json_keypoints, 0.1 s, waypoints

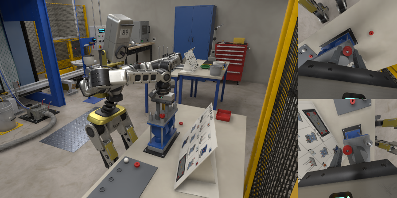R 455 -101 247, 0 0 -100, -99 -11 0, 34. L 364 89 246, 0 0 -100, 59 81 0, 37. Base. Camera 877 -859 696, -51 77 -39, 83 55 -1
{"right": {"points": [454.7, -101.1, 366.6, 481.6, -98.3, 246.7, 428.2, -104.0, 246.6]}, "left": {"points": [364.4, 88.4, 365.7, 381.0, 111.6, 245.8, 347.8, 65.8, 245.7]}, "base": [0.0, 0.0, 0.000]}

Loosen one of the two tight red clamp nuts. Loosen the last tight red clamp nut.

{"right": {"points": [455.0, -101.3, 366.6, 465.0, -97.2, 246.6, 445.3, -105.4, 246.6]}, "left": {"points": [364.5, 88.8, 365.9, 368.4, 100.0, 245.8, 360.1, 77.2, 245.9]}}
